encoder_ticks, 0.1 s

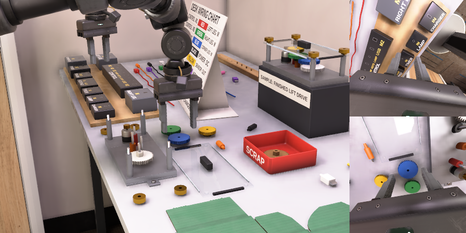R joints 105 17 -120 89 -65 15 -111, 567 -174 849, -1 0 -100, -100 -3 1, 66. L joints 119 29 -111 125 -70 17 -66, 434 192 953, 0 0 -100, -94 -33 0, 35. Torso joints 657. Base. Camera 251 -1207 1272, 27 90 -35, 95 -30 -3
3241,2247,680,3063,1311,2218,789,66,3405,2375,786,3476,1251,2243,1299,35,657,0,0,2048

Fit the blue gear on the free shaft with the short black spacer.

3230,2247,678,3063,1319,2204,791,66,3405,2376,786,3476,1251,2243,1299,35,658,0,0,2048
